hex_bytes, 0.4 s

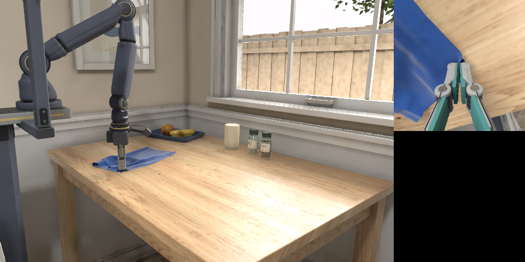R -265 356 1117, -1 100 6, 21 6 -98, 1. Camera 381, 0 20 98, 100 0 0

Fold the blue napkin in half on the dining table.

8077E684C75D802801FFF
